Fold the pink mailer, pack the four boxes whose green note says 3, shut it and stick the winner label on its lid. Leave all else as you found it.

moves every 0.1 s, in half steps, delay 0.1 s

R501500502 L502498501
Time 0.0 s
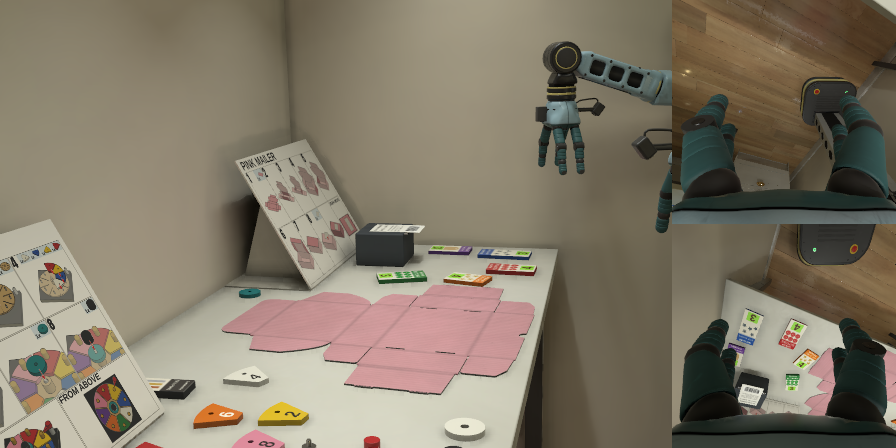C512 R612563686500600500509500400112t519434631i519566631m481566631r481434631e687526685 L610561508501600501490499600112t519566631i519434631m481434631r481566631e682487491

B501502498
B505508493
B511515487
L499502498 B517523480
B522530474
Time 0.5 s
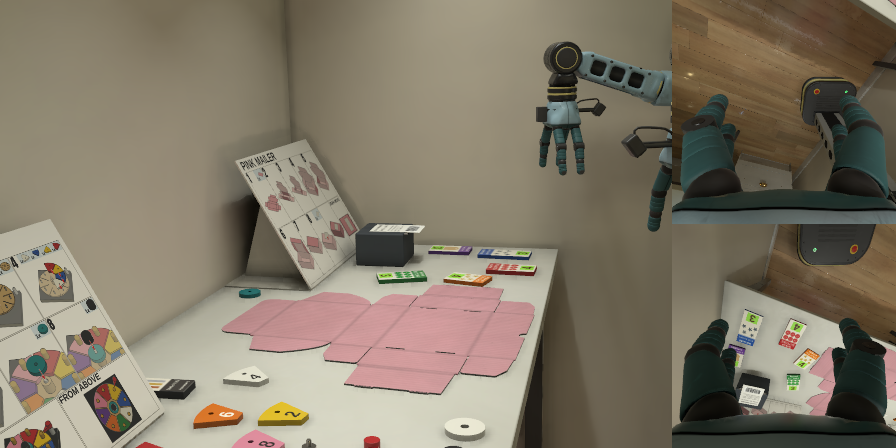C512 R612563684500600500506500400112t519434631i519566631m481566631r481434631e686526682 L605560507500600500493500600112t519566631i519434631m481434631r481566631e677487488

B527537468
B532542463
B536547458
B538550454
R500500500 B540553452
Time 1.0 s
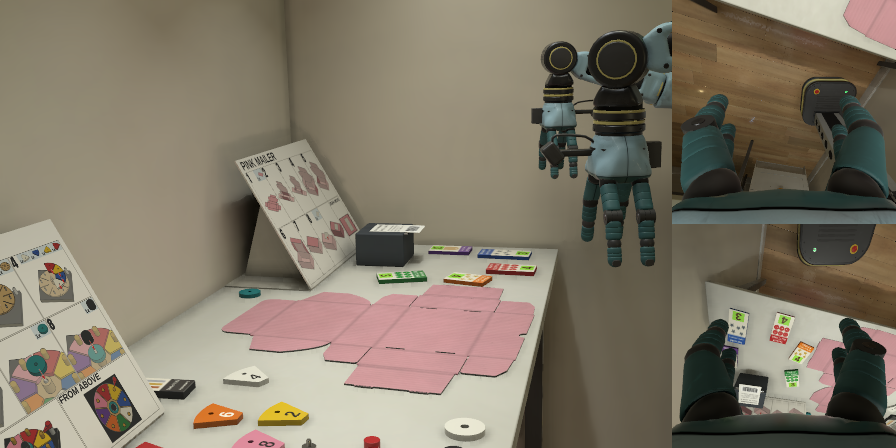C512 R606563672500600500493500400112t519434631i519566631m481566631r481434631e680526662 L576561497501600500506499600112t519566631i519434631m481434631r481566631e648487471

B542555451
B543557450
B543556450
B542554451
B540552453
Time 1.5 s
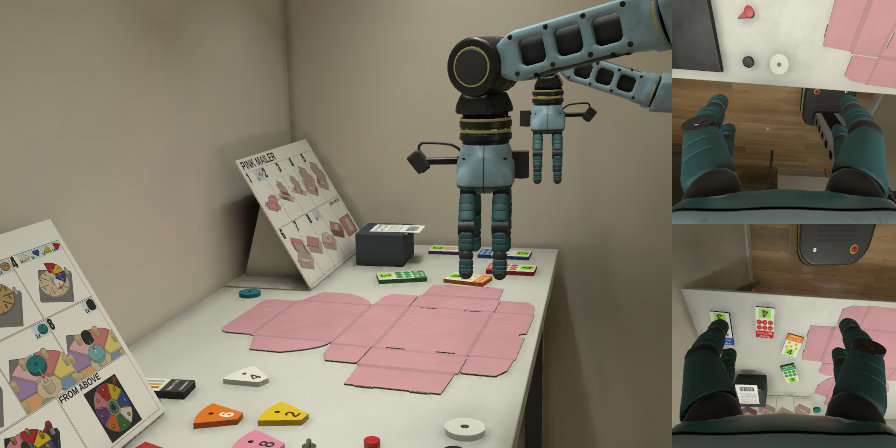C512 R597562657500600500475500403112t519434631i519566631m481566631r481434631e668526634 L535561490501600501525499597112t519566631i519434631m481434631r481566631e602487452

B537549456
B534545460
B530540465
B525534470
B519527476
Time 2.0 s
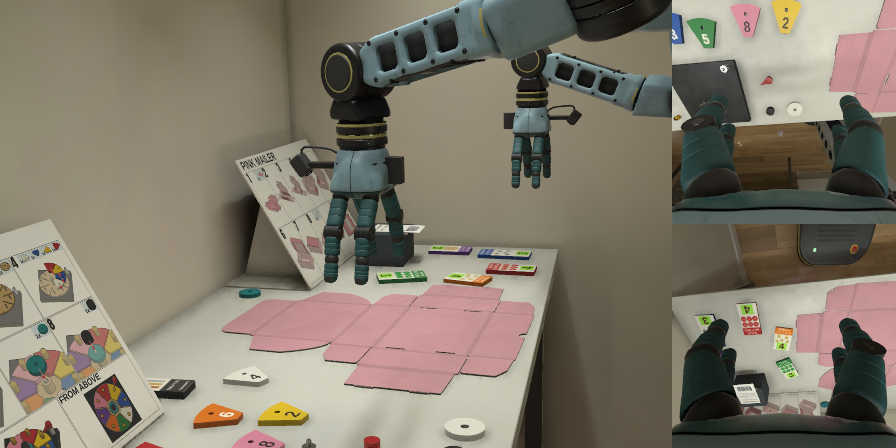C512 R587563647500600500460500408112t519434631i519566631m481566631r481434631e654526612 L501561491501600500539499592112t519566631i519434631m481434631r481566631e559487443

B514519482
L508496502 B509512489
hold
hold
hold
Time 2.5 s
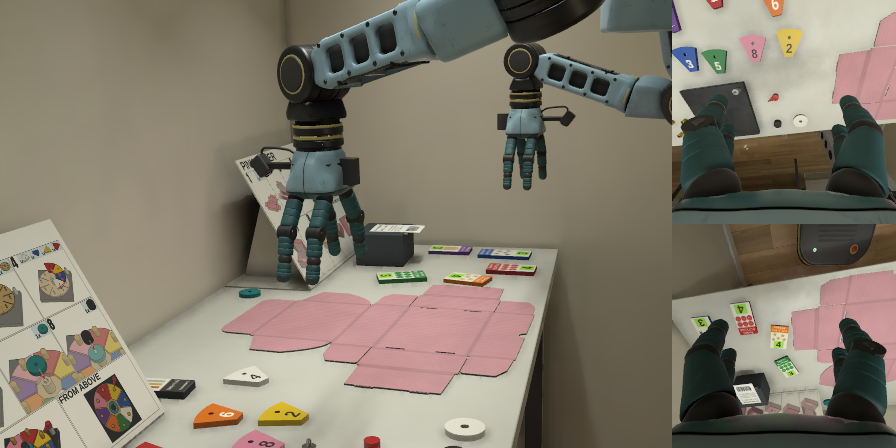C512 R584563644500600500456500410112t519434631i519566631m481566631r481434631e648526605 L491561493501600500543499590112t519566631i519434631m481434631r481566631e544487441

hold
hold
hold
hold
hold
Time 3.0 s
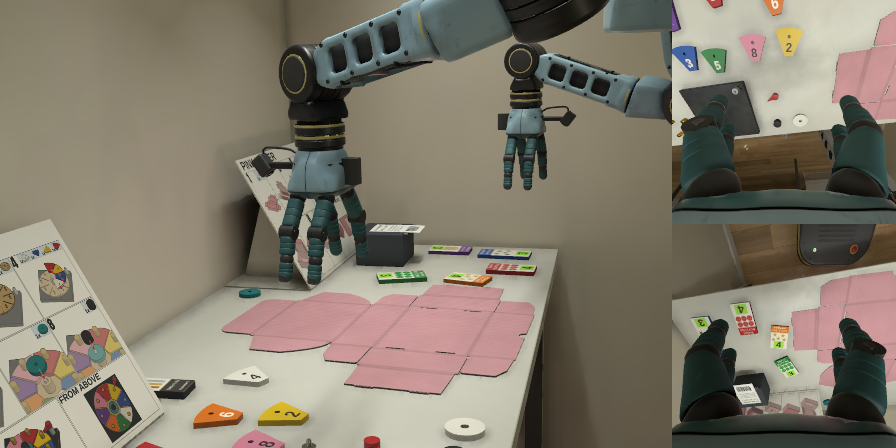C512 R584563644500600500456500410112t519434631i519566631m481566631r481434631e648526605 L491561493501600500543499590112t519566631i519434631m481434631r481566631e544487442

hold
hold
R502498501
Re497512503 L502498501e499506498
Re494522505 Le497510495
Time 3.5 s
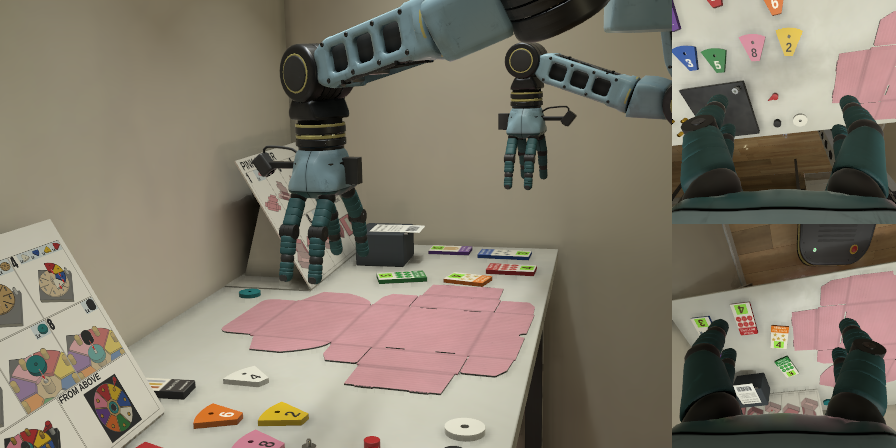C512 R584562644500600500456500410112t519434631i519566631m481566631r481434631e648526605 L491561493501600500543499590112t519566631i519434631m481434631r481566631e544487442

Re492532506 L502496501e498514493
Re492536512 Le498516493
Re510532545 Le496518493
Re532522582 Le496520493
Re542512606 Le496522493
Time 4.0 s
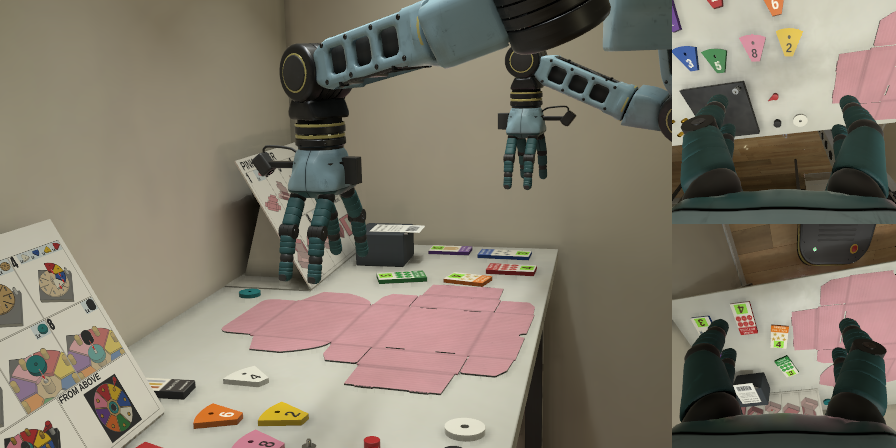C512 R584562644500600501456500410112t519434631i519566631m481566631r481434631e648532608 L491561493501600500543499590112t519566631i519434631m481434631r481566631e544490440

Re538506607 Le496524493
Re528504598 Le498526493
Re519504585 Le498526493
Re510504572 L502500499e497524495
Re505506560 Le497522495
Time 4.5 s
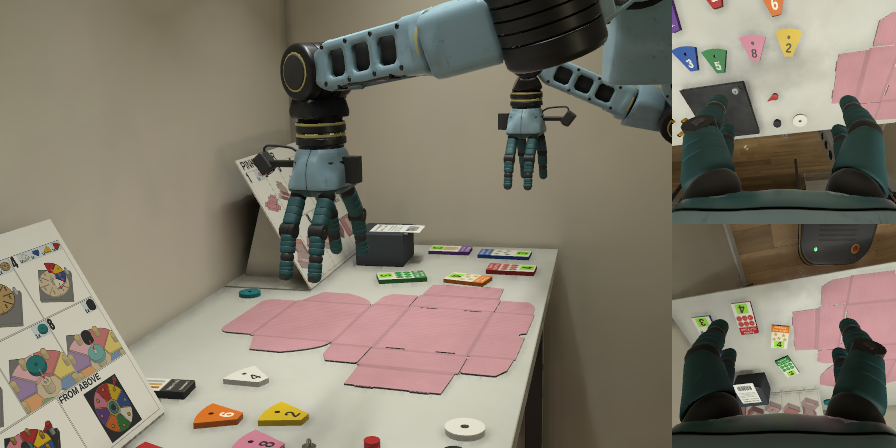C512 R584563644500600501456501410112t519434631i519566631m481566631r481434631e655534629 L491561493501600500543499590112t519566631i519434631m481434631r481566631e543494438

Re502506549 Le497522497
Re502504536 Le499520498
R502502501e501502525 L502500501e498516499
Re499502516 Le498510499
hold
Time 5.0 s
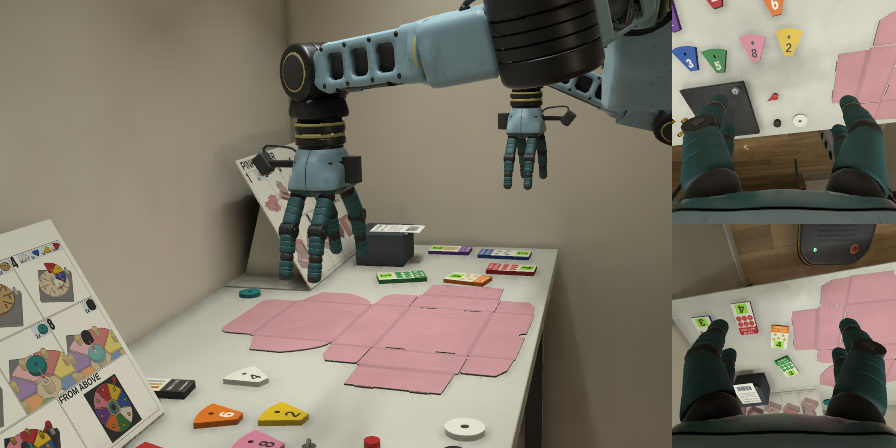C512 R584563644500600501456500410112t519434631i519566631m481566631r481434631e656535639 L491561493501600500543499590112t519566631i519434631m481434631r481566631e543498437

L502500499
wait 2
L502500501
L505504512506500500500
L509510532516500496500
L517516561531498494500
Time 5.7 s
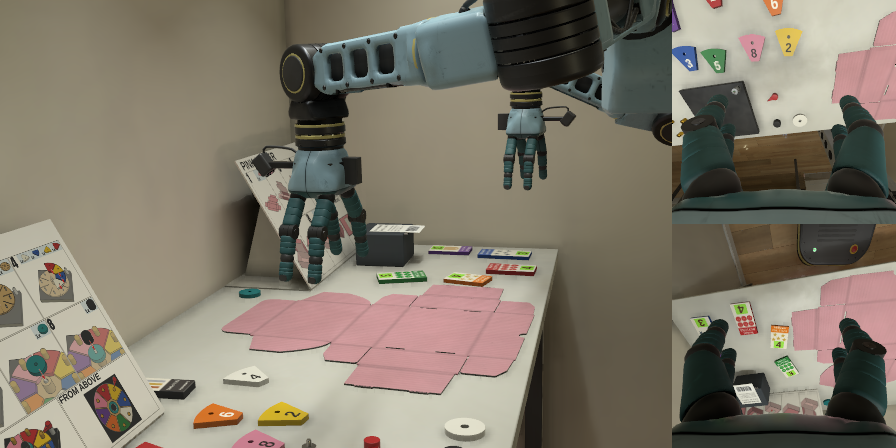C512 R584563644500600500456500410112t519434631i519566631m481566631r481434631e656536640 L491561494501600501543499590112t519566631i519434631m481434631r481566631e543499437

L527520593546494491500e500522506
L534518625562488487500e503524505
L537508650576482483500e501534511
L536492669588472478500e502540513
L529470679597460474500e504544516
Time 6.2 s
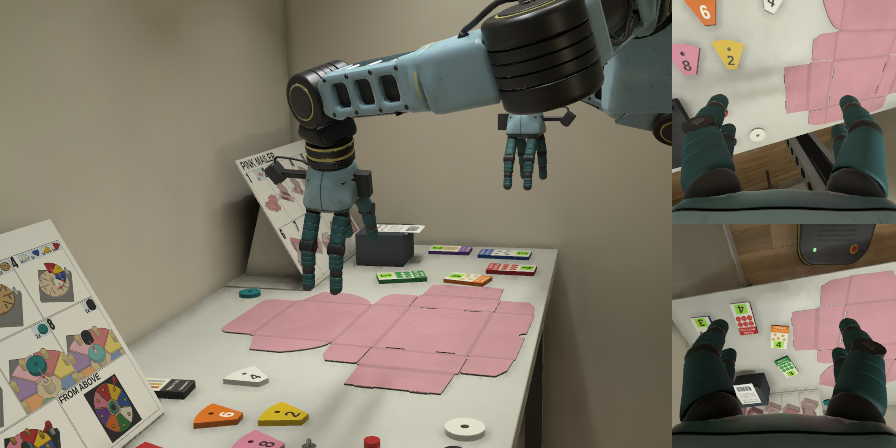C512 R584563644500600500456500410112t519434631i519566631m481566631r481434631e656536640 L497565515507593536536464586112t519566631i519434631m481434631r481566631e543504439

L514450675603446468500e505548518
L491436660604432459500e509554519
L464434631599416452500e512558524
L437448596590402443500e515560527
L419480556577390431500e518562530
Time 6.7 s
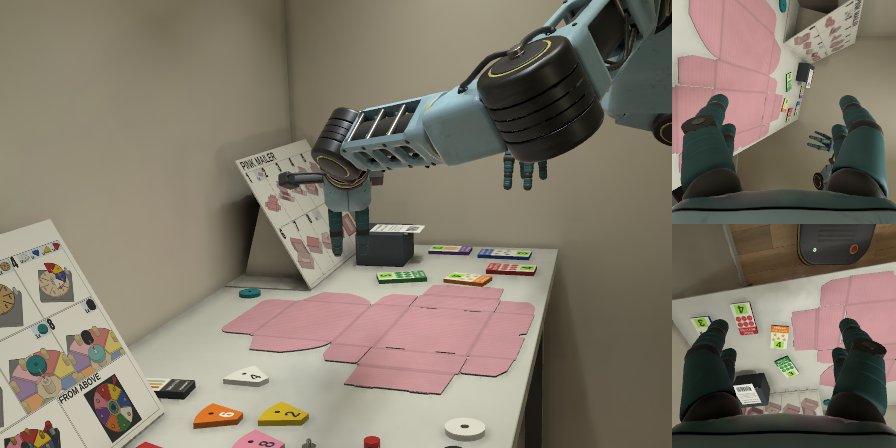C512 R584563644500600500456500410112t519434631i519566631m481566631r481434631e656536640 L497554553497543590491410543112t519566631i519434631m481434631r481566631e543515443

L408522517563384420500e517564534
L405564483547378410500e514560539
L409598455534378399500e500548544
L425618436522382390500e485534546
L453620432514392387500e472520546
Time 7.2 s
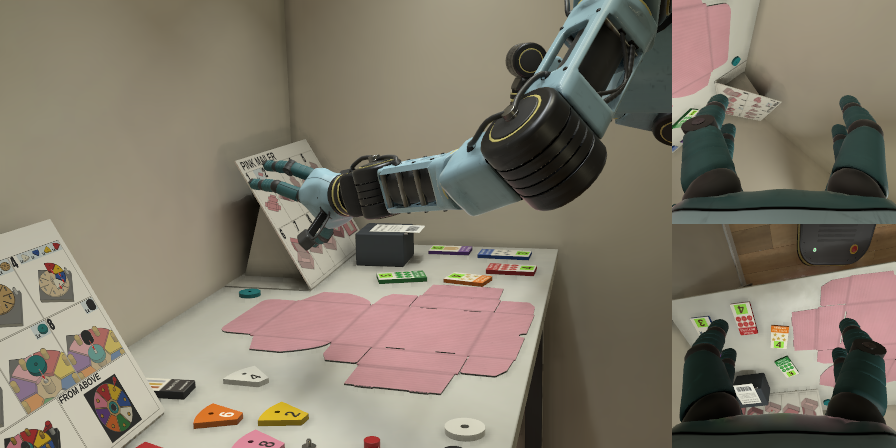C512 R584563644500600500456500410112t519434631i519566631m481566631r481434631e656536640 L476559557438523575435432467112t519566631i519434631m481434631r481566631e546527451

L489616438505404391500e464510546
R502498499 L527604450495418394500e462502545
L558590459489432401500e462498543
L578568469485444408500e465496540
L586548475482456418500e468496537
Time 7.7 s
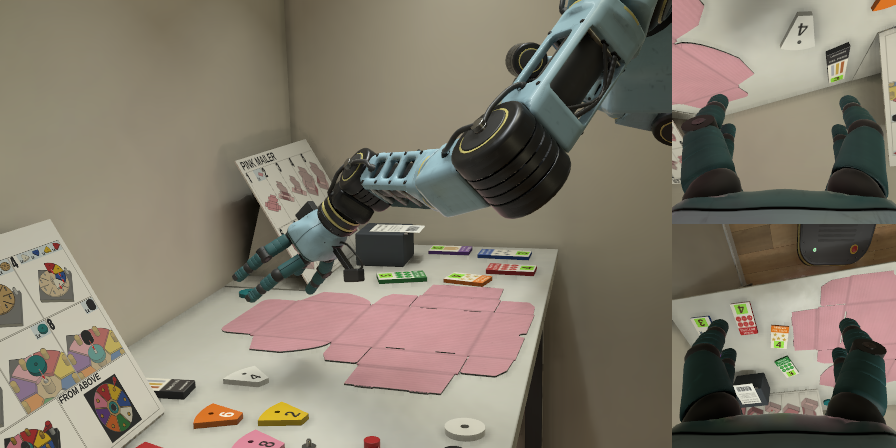C512 R584563644500600500456500410112t519434631i519566631m481566631r481434631e656536640 L474584544440574529445487418112t519566631i519434631m481434631r481566631e539530460

L587530482481468430500e472494533
L577514485481478442500e475494528
L564506489484486456500e481494522
L544500492488490469500
L524500495493494481500
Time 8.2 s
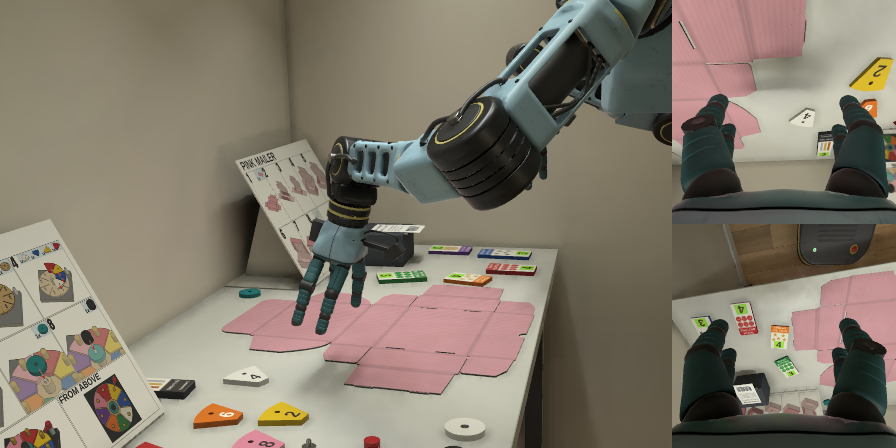C512 R584563644500600500456500410112t519434631i519566631m481566631r481434631e656536640 L491591539479597508463499407112t519566631i519434631m481434631r481566631e534529466

hold
hold
hold
hold
hold
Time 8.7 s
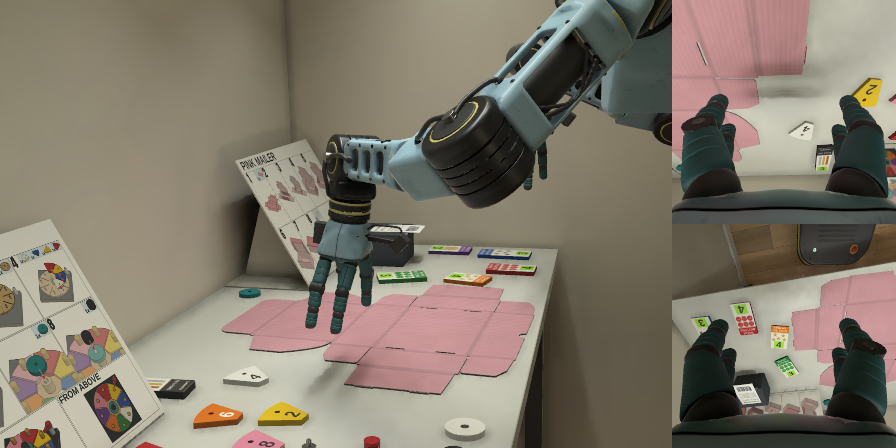C512 R584563644500600500456500410112t519434631i519566631m481566631r481434631e656536640 L494591539487599504466499406112t519566631i519434631m481434631r481566631e533529467

L503498497
hold
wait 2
R485512502t500505500i500495500m500495500r500505500e492492514 L499504502t500493500i500507500m500507500r500493500
R463526504501498502500t500511500i500489500m500489500r500511500e481482530 L496512505t500492502i500505502m500505502r500495502
R438544507503496505500t500512500i500488500m500488500r500512500e465472548 L491522508t500488503i500519504m500519504r500481504
